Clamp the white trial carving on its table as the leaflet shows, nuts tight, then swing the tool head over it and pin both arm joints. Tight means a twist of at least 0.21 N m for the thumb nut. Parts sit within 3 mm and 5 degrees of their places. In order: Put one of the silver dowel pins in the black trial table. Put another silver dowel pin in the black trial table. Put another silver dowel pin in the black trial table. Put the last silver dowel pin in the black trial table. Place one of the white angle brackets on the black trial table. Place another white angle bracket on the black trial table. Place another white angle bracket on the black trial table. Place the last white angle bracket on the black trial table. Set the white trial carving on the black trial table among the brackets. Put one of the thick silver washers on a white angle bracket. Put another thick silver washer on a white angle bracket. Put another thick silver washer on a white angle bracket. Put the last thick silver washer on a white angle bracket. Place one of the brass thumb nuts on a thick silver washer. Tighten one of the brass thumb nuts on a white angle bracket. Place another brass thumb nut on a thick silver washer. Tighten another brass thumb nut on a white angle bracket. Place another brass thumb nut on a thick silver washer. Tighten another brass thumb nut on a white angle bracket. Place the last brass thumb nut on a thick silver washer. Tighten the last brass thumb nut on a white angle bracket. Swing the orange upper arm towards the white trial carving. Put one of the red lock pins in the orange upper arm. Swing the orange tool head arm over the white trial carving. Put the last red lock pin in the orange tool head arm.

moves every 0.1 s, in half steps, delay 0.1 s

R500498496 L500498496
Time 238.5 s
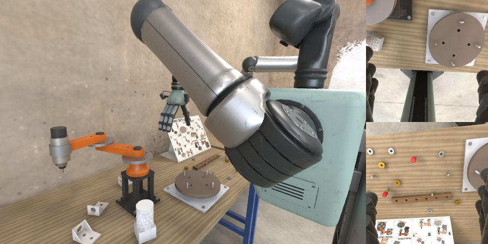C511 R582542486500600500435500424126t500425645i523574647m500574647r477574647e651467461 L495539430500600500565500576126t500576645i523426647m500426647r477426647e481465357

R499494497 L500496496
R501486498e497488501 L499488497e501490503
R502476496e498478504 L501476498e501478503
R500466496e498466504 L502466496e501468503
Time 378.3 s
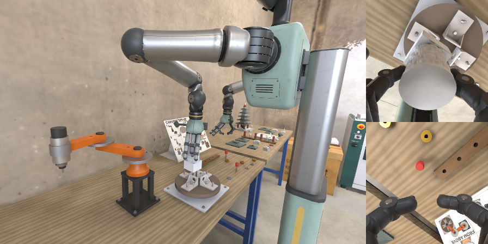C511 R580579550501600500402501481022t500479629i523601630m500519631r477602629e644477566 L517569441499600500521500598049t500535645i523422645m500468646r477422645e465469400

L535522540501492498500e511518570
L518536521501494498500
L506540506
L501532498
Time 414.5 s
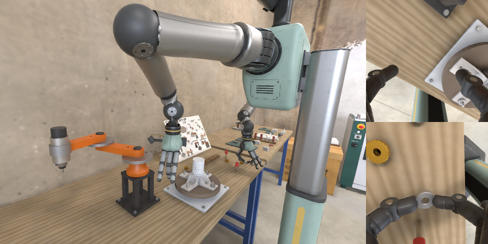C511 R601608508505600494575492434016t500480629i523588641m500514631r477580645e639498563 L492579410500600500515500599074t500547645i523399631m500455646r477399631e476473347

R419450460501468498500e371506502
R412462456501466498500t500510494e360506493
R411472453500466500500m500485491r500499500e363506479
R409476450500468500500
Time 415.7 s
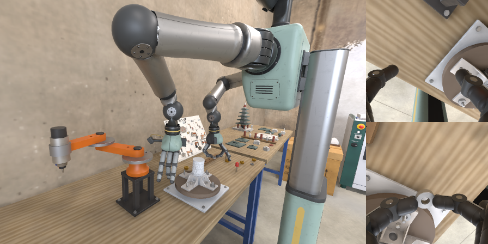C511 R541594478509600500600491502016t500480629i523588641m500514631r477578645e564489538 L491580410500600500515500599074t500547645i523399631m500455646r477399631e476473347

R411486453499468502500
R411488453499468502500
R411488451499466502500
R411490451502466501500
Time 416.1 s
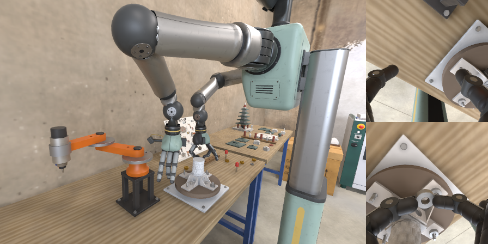C511 R523592469508600501597491524016t500480629i523588641m500514631r477578645e552486523 L491580410500600500515500599074t500547645i523399631m500455646r477399631e476473347

R417502456502466501500
R428518465499466502500
R453534478499472502500
R475544491499482502500
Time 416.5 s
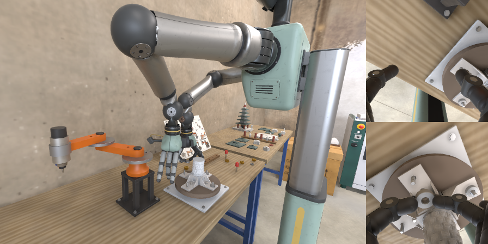C511 R507597461508600504588491548016t500480629i523588641m500514631r477578645e545487505 L491580410500600500515500599074t500547645i523399631m500455646r477399631e476473348

R492538498501490503500e500532475
R501528498e505534487
R503514499
hold
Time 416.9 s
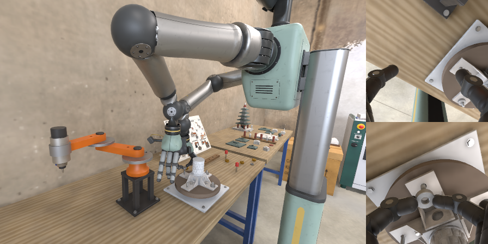C511 R506603461507600505586491550016t500480629i523588641m500514631r477578645e545493502 L491579410500600500515500599074t500547645i523399631m500455646r477399631e476473348

hold
hold
R504498500t500508496i500501499m500486492
R504502500t500506497m500489493
R504506500t500505498m500491495
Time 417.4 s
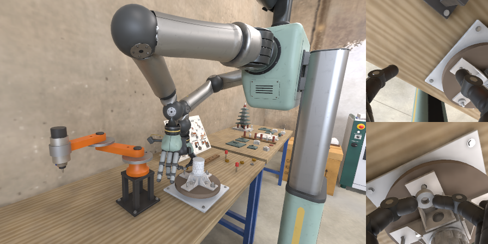C511 R506603461507600505586492550016t500480629i523585642m500514631r477578645e546493502 L491580410500600500515500599074t500547645i523399631m500455646r477399631e476473347

R504508497t500504498m500492495
R504508497m500493496e503516495
R504508500t500503498m500494496e505524496
R504508502e505520496
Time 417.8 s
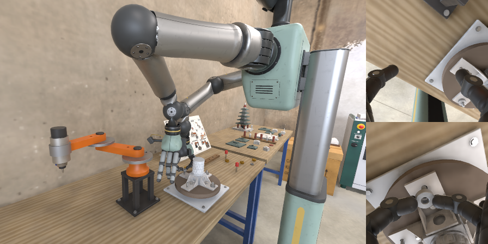C511 R506605461507600504586491550016t500480629i523584643m500514631r477578645e546496502 L491580410500600500515500599074t500547645i523399631m500455646r477399631e476473347

R504508502t500503499m500494497
R503508499m500495497
R503510499i500505497r500501500
R503510499
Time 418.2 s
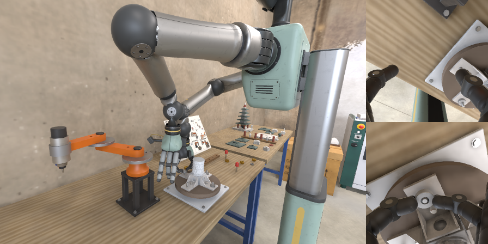C511 R506607461507600505586492550016t500480629i523585643m500514631r477578645e547498501 L491580410500600500515500599074t500547645i523399631m500455646r477399631e476473347

R504508500i500505496r500502499
R504506500
R504506502i500503498r500502499
R504504502
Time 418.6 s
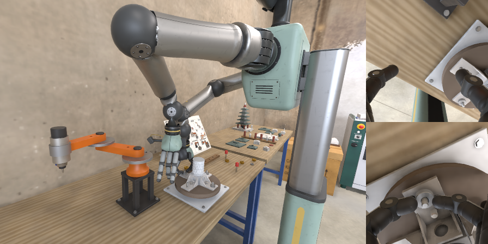C511 R506609461507600505586492550016t500480629i523586642m500514631r477580644e547499500 L491580410500600500515500599074t500547645i523399631m500455646r477399631e476473347

R503502499
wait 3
Rt500502499m500498499
Rt500501500m500499500
Rt500499500m500501500
hold
Rt500498500m500502500
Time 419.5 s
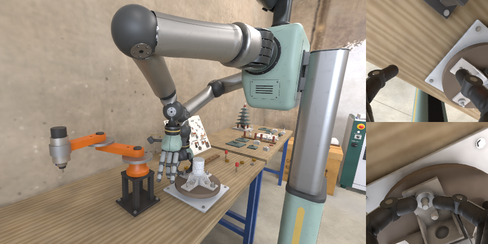C511 R506610461507600505586492550020t500478629i523591639m500515630r477581644e547499500 L491580410500600500515500599074t500547645i523399631m500455646r477399631e476473347

Rt500498500
Rt500494500m500505500
R504498502t500492500i500506496m500510500r500510494
Rt500494500i500509493r500515491
Rt500498500r500516490
Ri500507494r500513491
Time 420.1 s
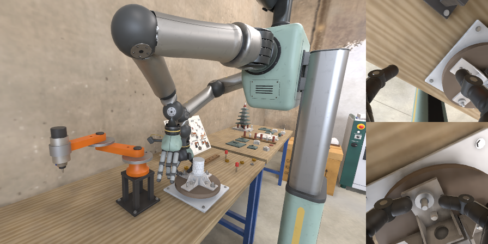C511 R506610461507600505586492550034t500472629i523595636m500524630r477591638e547499500 L491580410500600500515500599074t500547645i523399631m500455646r477399631e476473347

Rr500508494
Ri500504496
Rr500502498
R503492499i500503498r500502498
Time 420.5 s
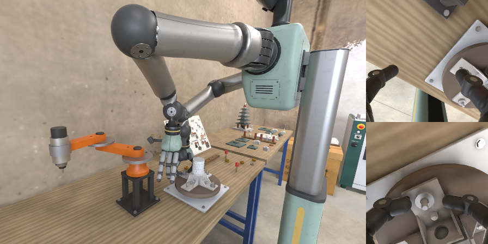C511 R506610461507600505586492550035t500473629i523598633m500525630r477601631e547499500 L491580410500600500515500599074t500547645i523399631m500455646r477399631e476473347

R502476501
R507458504i500504496r500503497
R518440510497502501500
R536436522497504501500
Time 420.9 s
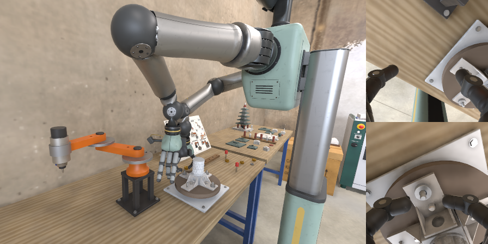C511 R508600462506600504587493549035t500473629i523601630m500525630r477600631e547495506 L491580410500600501515500599074t500547645i523399631m500455646r477399631e476473347

R560450540499506502500
R580466553499506502500e531474588
R589480558499506502500e535468586
R593488558499506502500e543476583
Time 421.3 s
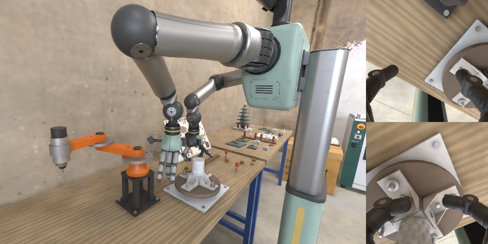C511 R525593473505600503589495545035t500473629i523602629m500525630r477600631e554488524 L491580410500600500515500599074t500547645i523399631m500455646r477399631e476473347

R596490558499506502500e553490582
R596490558497506501500e561494579
R599492561497506501500e568492576
R596494562499506502500
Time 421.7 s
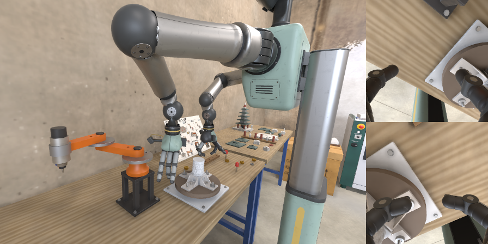C511 R543592484503600502591496541035t500473629i523602629m500525630r477600631e567486542 L491580410500600501515500599074t500547645i523399631m500455646r477399631e476473347

R592492560499506502500
R585492556499506502500e588502564
R580494553499504502500
R574494548499504502500
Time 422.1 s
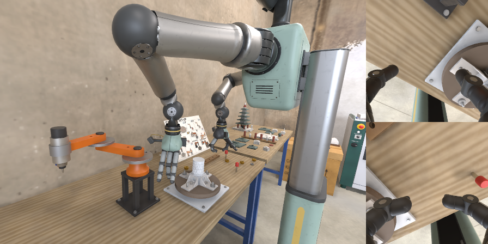C511 R564590498501600500593499537035t500473629i523602629m500525630r477600631e586485556 L491580410500600500515500599074t500547645i523399631m500455646r477399631e476473347

R563494539499504502500
R550494530499504502500
R536496522500504500500
R523498513500504500500
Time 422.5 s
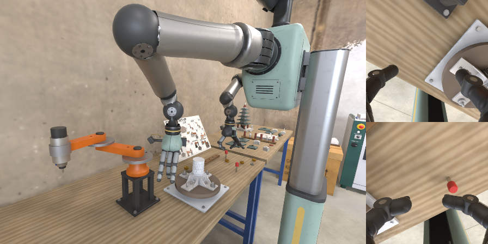C511 R573589504500600500594500535035t500473629i523602629m500525630r477600631e600484563 L491579410500600500515500599074t500547645i523399631m500455646r477399631e476473347

hold
hold
hold
hold
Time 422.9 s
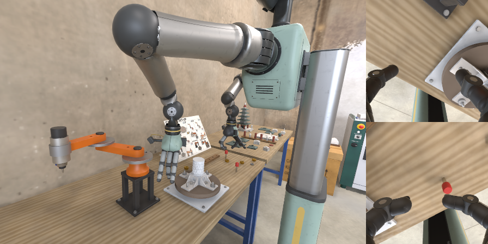C511 R574589504500600500594500534035t500473629i523602629m500525630r477600631e602484563 L491580410500600500515500599074t500547645i523399631m500455646r477399631e476473347

B500503500
B500514500
B500529500
B500542500
